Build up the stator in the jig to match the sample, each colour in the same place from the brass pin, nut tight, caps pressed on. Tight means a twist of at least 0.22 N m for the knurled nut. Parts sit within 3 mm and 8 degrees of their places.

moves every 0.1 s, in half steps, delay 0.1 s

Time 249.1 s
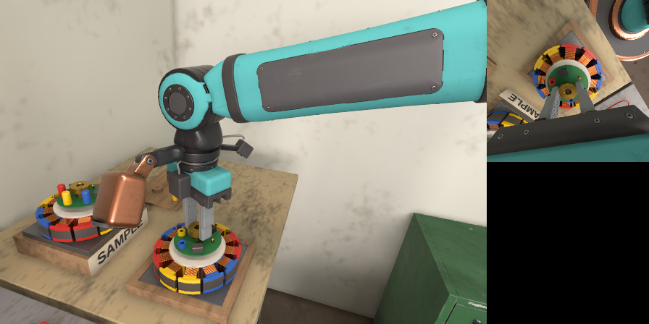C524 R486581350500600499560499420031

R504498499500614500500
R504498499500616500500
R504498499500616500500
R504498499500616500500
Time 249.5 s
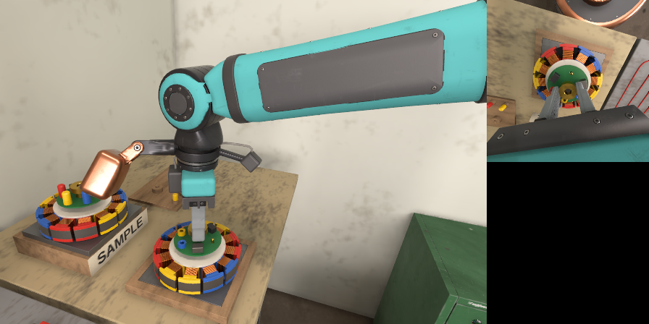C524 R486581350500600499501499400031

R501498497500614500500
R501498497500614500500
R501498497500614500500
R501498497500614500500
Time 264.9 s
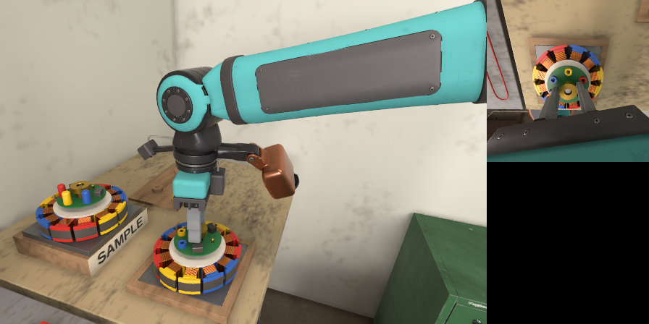C524 R485582349500600501508499600033

hold
hold
hold
hold
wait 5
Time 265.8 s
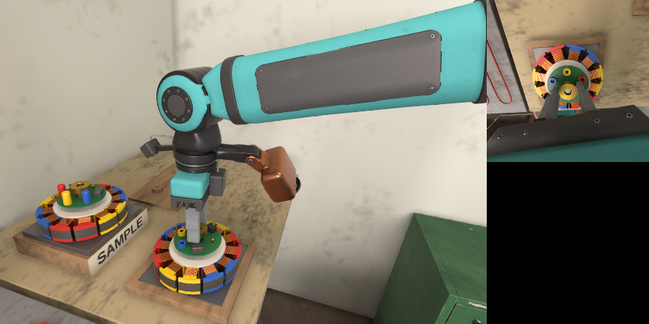C524 R485582349500600501512499599033

R502498499500500500514
R502498499500500500510
hold
hold
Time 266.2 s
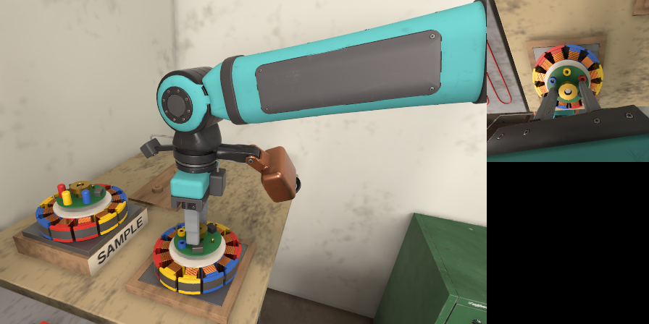C524 R485582349500600501512499599043

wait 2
R501498497500486500500
R501498497500470500500
R501498497498444501500
R502498499498424501500
R502498499500400500500
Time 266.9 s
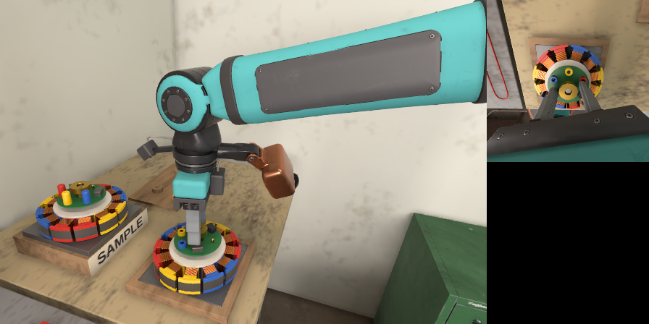C524 R485582349500600500489500599043

R502498499500382500500
R501498497501370502500
R502498499501366502500
R504498499501364502500
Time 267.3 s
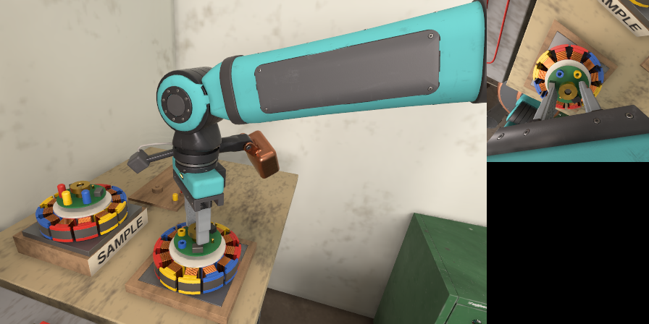C524 R485582349500600500437500577043

R504498499500364500500
R504498499500362500500
R502498499500362500500
R502498499501362502500
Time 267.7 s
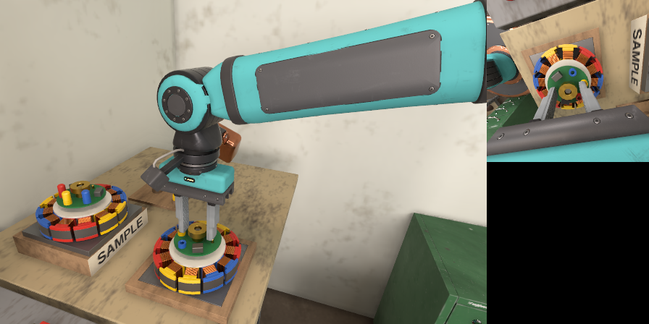C524 R486582349500600500401500514043

R504496499501364502500
R504496499501364502500
R504498499501364502500
R503498501498362501500
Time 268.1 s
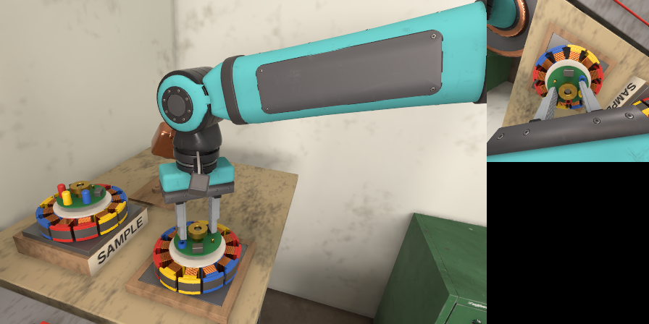C524 R486581349500600500418500443043

R503498501498362501500
R501498502498362501500
R501498502500364500500
R503498501500364500500
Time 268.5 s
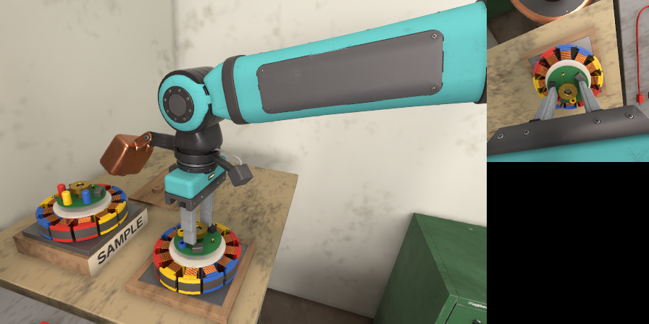C524 R486582350500600500488500401043

R502498499500364500500
R502498499498362501500
R500498500498362501500
R500498500498362501500
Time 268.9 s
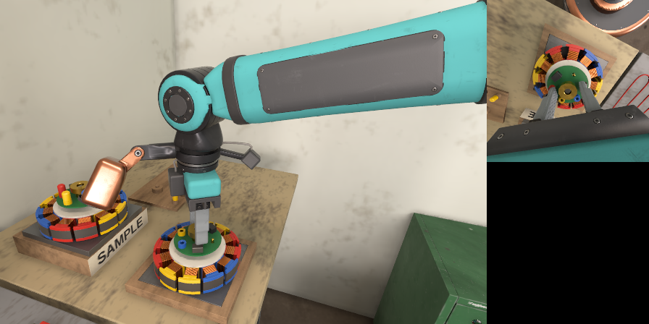C524 R486581350500600500551500414043

R500498500500364500500
R500498500500364500500
R500498500500364500500
R500498500499362498500
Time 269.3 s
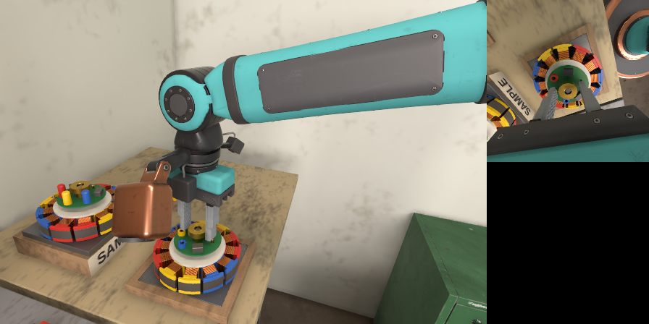C524 R486581350500600500596500471043

R500498500499364498500
R502498499500374500500
R502498499500390500500
R502498499500414500500
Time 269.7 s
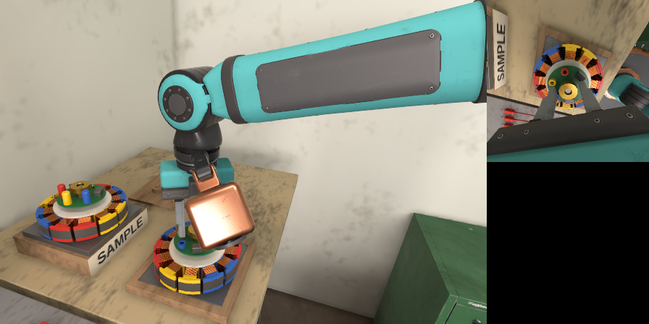C524 R485582350500600500591500541043

R500498500502436499500
R499498498502458499500
R501498497502474499500
R501498497500486500500
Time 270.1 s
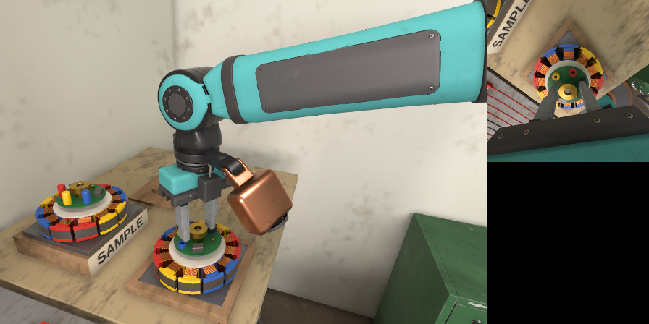C524 R485582350500600501570499571043

hold
R502498499
R502498499500500500460
R502498499500500500460
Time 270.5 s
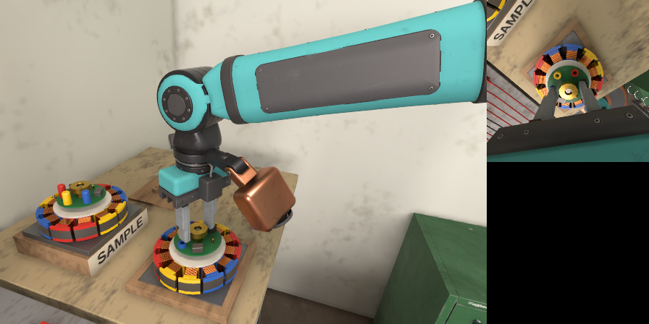C524 R485582350500600500568500573035

R502498499500500500465
hold
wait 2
R502498499500512500500
R502498499500524500500
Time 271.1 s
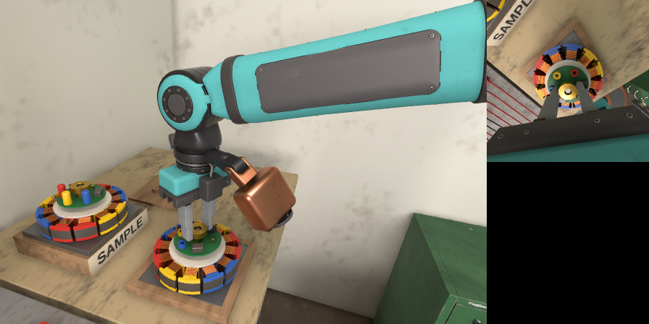C524 R485582350500600500569499573033

R502498499500542500500
R502498499500556500500
R502498499500572500500
R502498499500584500500
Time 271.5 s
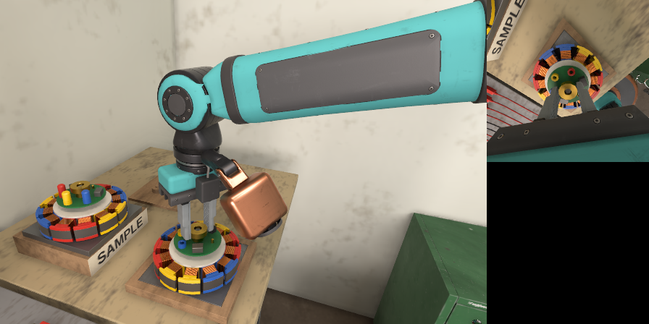C524 R485582350501600500588499547033

R502498499500594500500
R502498499500598500500
R504498499500600500500
R504498499500598500500
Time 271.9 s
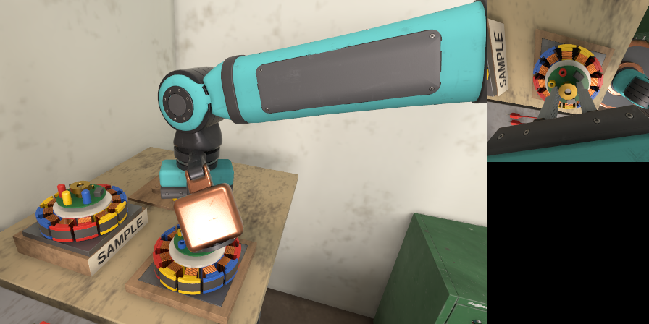C524 R485582350501600500600499496033

R504498499500590500500
R502498499500580500500
R502498499500562500500
R502498499500546500500
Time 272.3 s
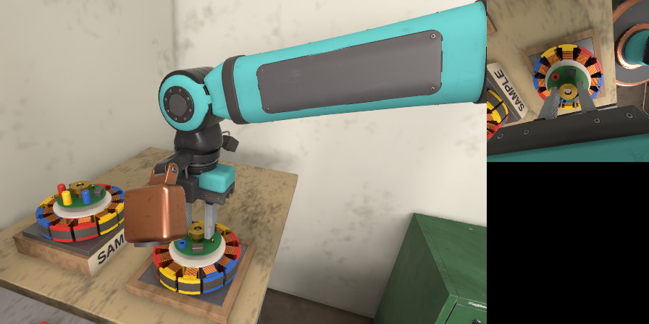C524 R486582350500600500589499455033

R502498499500530500500
R502498499500520500500
hold
hold
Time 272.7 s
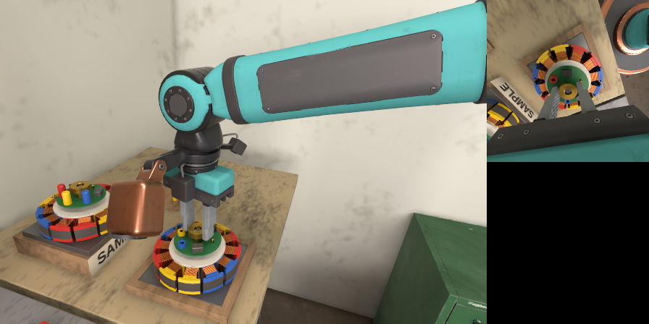C524 R486582350500600500584499446033

hold
hold
R502498499500510500500
R502498499500524500500
R502498499500542500500
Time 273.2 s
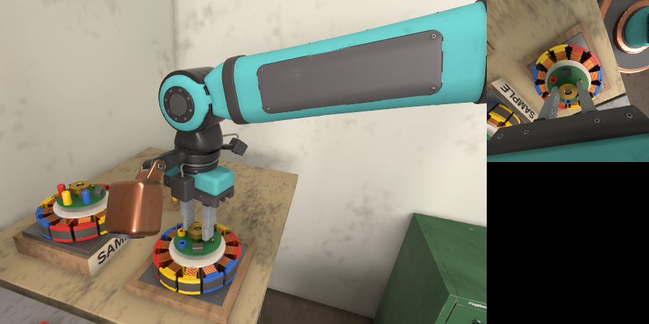C524 R486582350500600500583499444033

R502498499500556500500
R502498499500572500500
R501498497500586500500
R501498497500594500500
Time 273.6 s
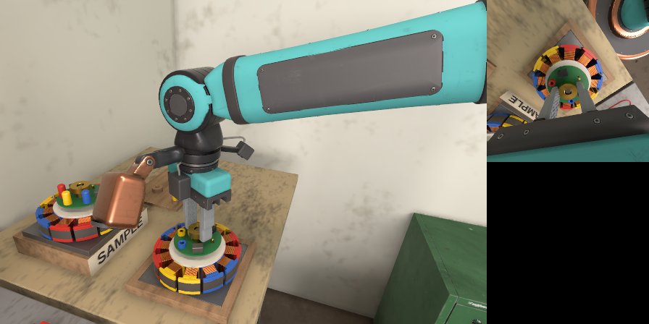C524 R486582350500600500561499421033

R501498497500598500500
R501498497500600500500
R504498499500598500500
R504498499500590500500
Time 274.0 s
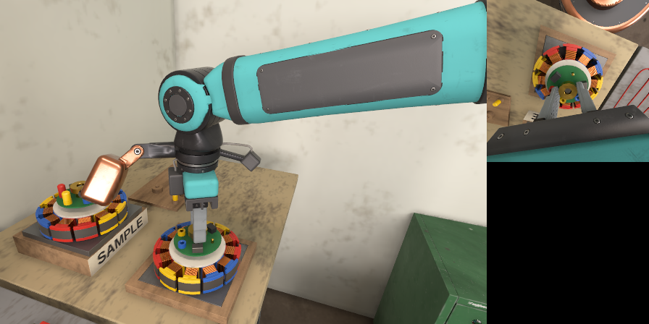C524 R486582350500600499513499401032

R502498499502580499500
R502498499502564499500
R502498499500548500500
R502498499500532500500
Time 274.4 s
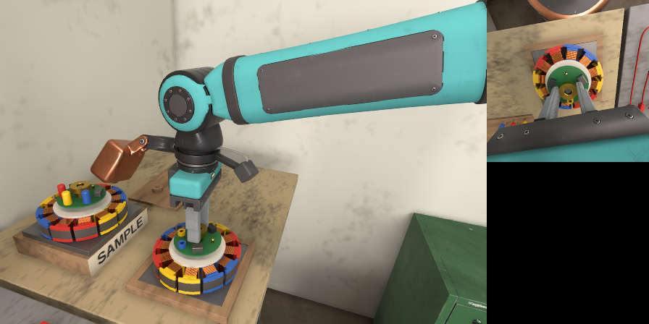C524 R486582350500600499472500404033

R502498499500522500500
hold
hold
hold
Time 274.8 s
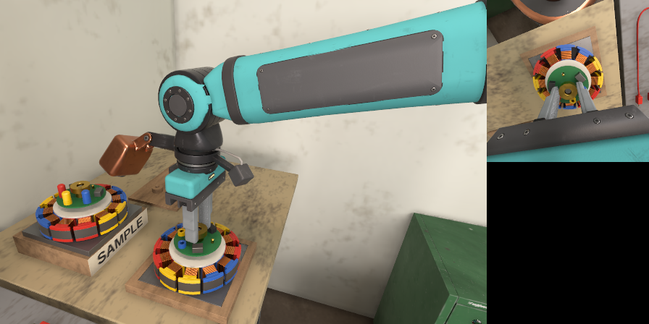C524 R486582350500600499461499408033

hold
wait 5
R502498499500506500500
R502498499500510500500
R502498499500516500500
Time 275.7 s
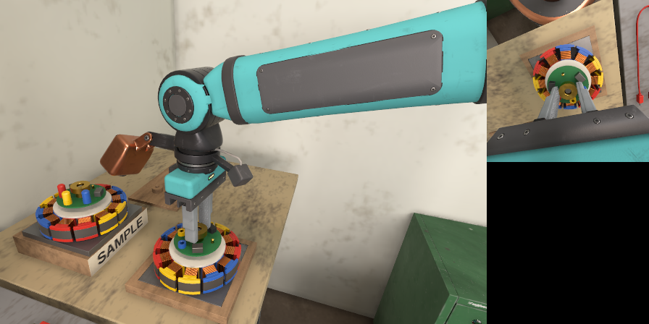C524 R486582350500600499460499409033

R502498499501520502500
R502498499501524502500
R502498499500524500500
R502498499500524500500
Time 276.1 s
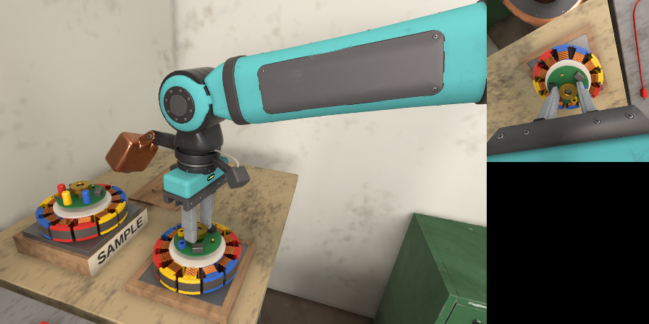C524 R486582349500600499450499413034

R502498499500522500500
R502498499500518500500
R502498499500514500500
R500498500500510500500
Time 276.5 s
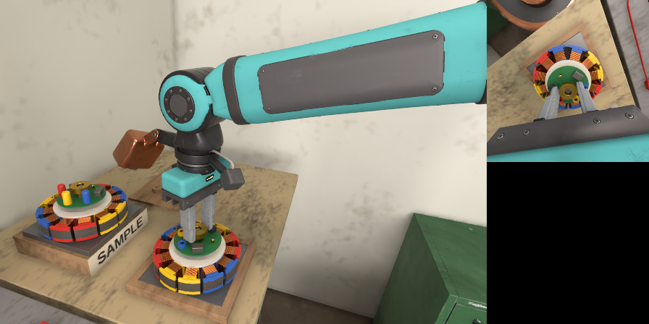C524 R486582349500600499442499419034

R500498500500508500500
hold
hold
hold
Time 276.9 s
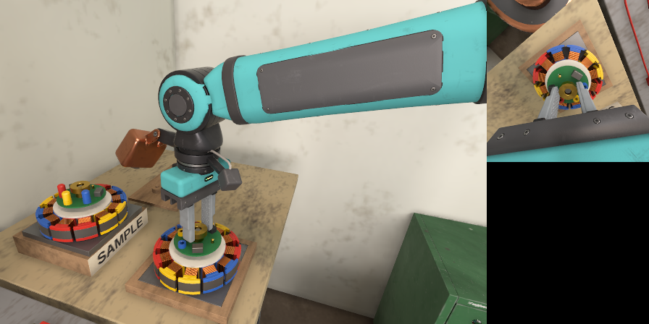C524 R486582349500600499439499421033

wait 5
R502498499500504500500
R502498499502506499500
hold
hold
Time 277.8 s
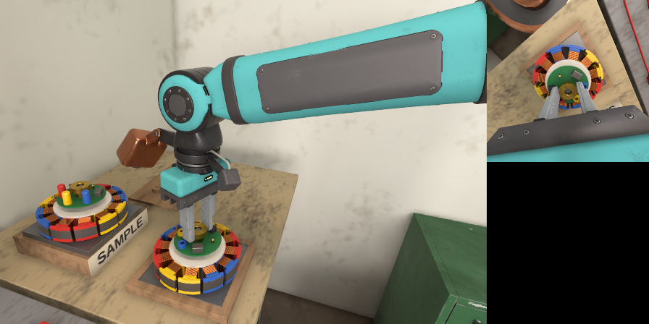C524 R486582349500600499437500422033

R502498499500504500500
hold
hold
hold
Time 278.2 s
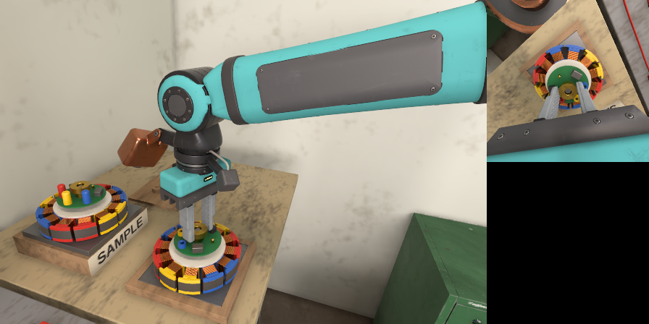C524 R486582349500600499436500423033

R502498499501504502500
R502498499501506502500
hold
R502498499500504500500
hold
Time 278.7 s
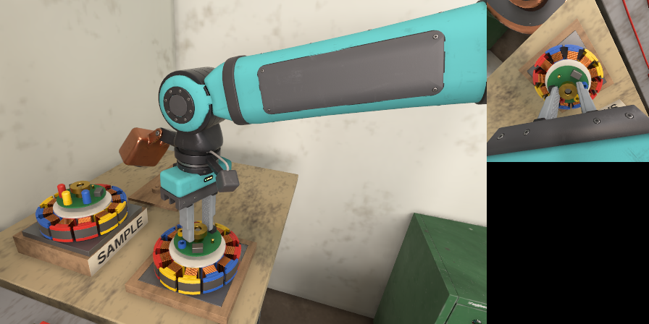C524 R486582349500600500435499424033

hold
hold
R502498499500512500500
R502498499500522500500
R502498499500522500500
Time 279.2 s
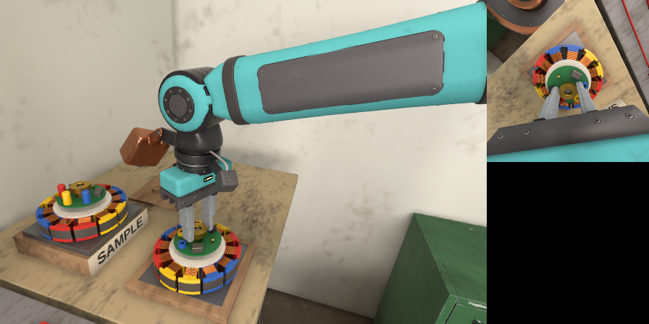C524 R486582349500600499433499426033

hold
hold
hold
hold
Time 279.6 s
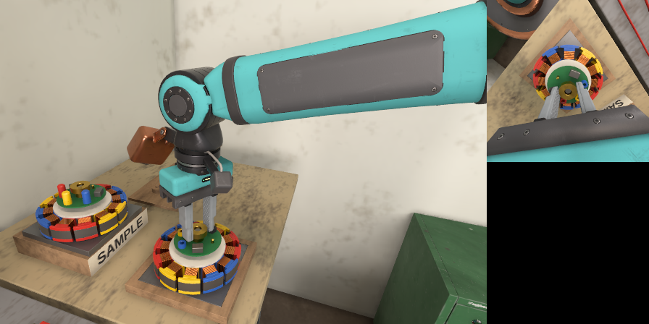C524 R486582349500600499427499432032

R502498499500508500500
R502498499500516500500
R502498499500516500500
hold
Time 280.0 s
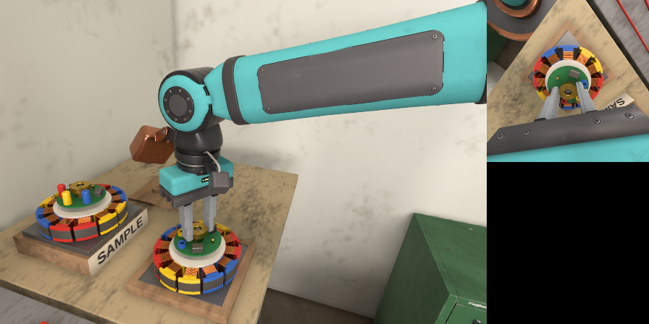C524 R486582349500600499423499436032

hold
hold
hold
R502498499500508500500
R502498499500514500500
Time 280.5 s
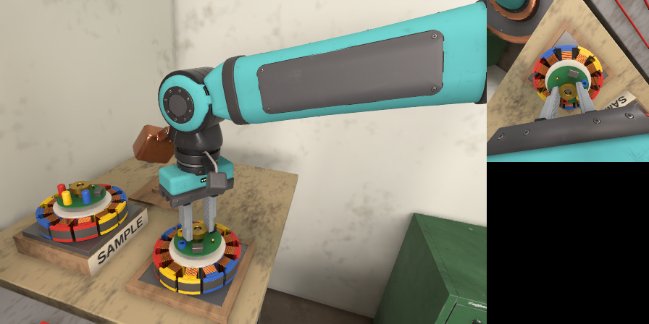C524 R486582349500600499421499438031

R502498499500514500500
hold
hold
hold
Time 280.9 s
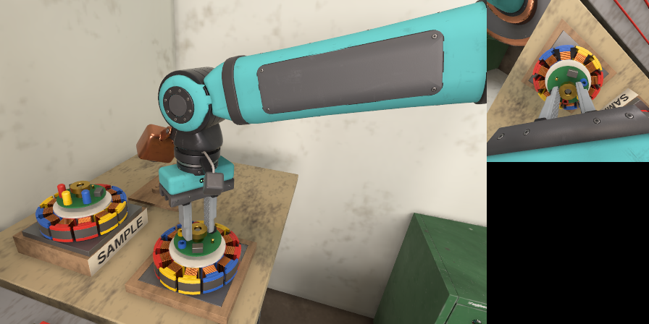C524 R486582349500600499419499442031

hold
R502498499500512500500
R502498499500518500500
R500498500500518500500
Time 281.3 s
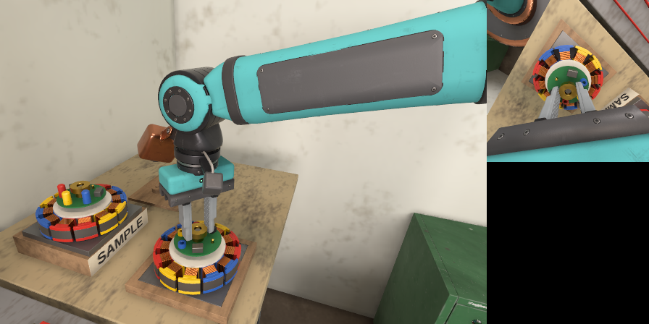C524 R486582349500600499416499446032

hold
hold
hold
hold
R502498499503504501514
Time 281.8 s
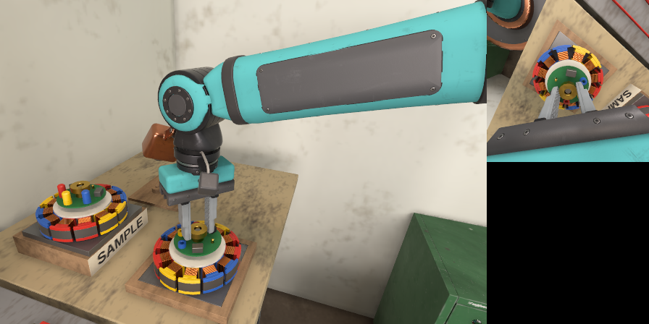C524 R486582349500600499415499448032

R502498499503504501512
hold
hold
R502498499500500500500
